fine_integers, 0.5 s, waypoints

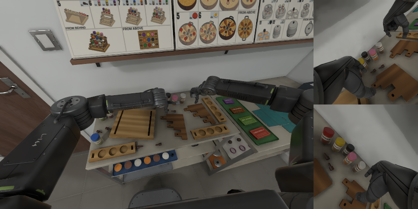R 592 -301 151, 1 -10 -100, 99 10 0, 30, tips 13 9 104, 13 68 105, 5 36 62, -8 34 56, -18 33 50. L 535 -114 151, -3 -20 -98, -99 16 0, 30, tips 13 -10 104, 13 -69 105, 5 -37 62, -8 -34 56, -18 -33 50. Base. Camera 134 -11 620, 68 -8 -73, -11 -99 0
59219,-30136,15067,20532,22804,-1014,3008,1253,946,10407,1268,6810,10527,478,3617,6199,-801,3404,5573,-1775,3291,5004,53468,-11394,15135,19283,-22759,1933,2990,1307,-1023,10413,1267,-6857,10549,497,-3689,6227,-833,-3375,5554,-1830,-3281,5030,0,0,0

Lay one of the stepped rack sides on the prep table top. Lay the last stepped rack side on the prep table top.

done
